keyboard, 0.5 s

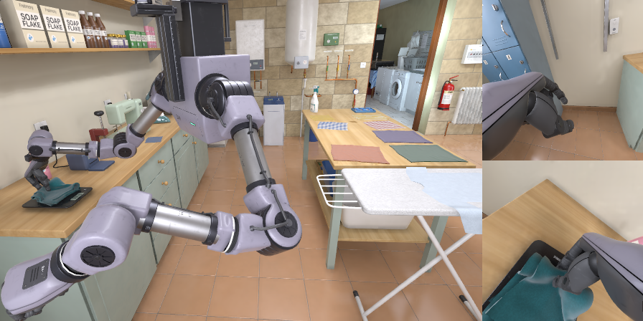R -876 527 1004, 28 96 -8, -95 29 10, 8, tips 15 27 126, 21 51 126, 5 50 126, -11 45 121, -28 49 109. L -377 396 349, -34 89 31, 89 21 40, 20, tips 15 -22 124, 23 -71 125, 5 -44 75, -11 -40 66, -27 -38 60. Base. Camera 1459, -2 39 92, 100 4 0

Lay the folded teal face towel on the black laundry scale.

R> a5 f8 l1 x8 L> x1
